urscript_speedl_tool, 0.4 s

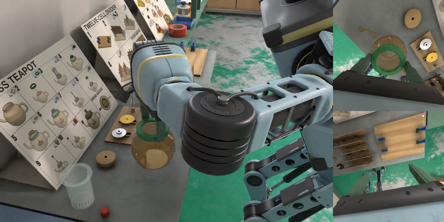R 118 336 1176, 0 100 0, 23 0 97, 110. L -38 483 606, 0 100 0, -45 0 89, 89. Base. Camera 1409, 0 58 82, 100 0 0

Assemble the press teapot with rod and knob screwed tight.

speedl(in_tool([0.000, 0.000, 0.000, 0.00, 0.00, 0.00]), a=5) # right
rq_move(0) # right
speedl(in_tool([0.000, 0.000, 0.021, 0.00, 0.00, 0.00]), a=5) # left
rq_move(70) # left
set_base([0.000, 0.000, 0.000])
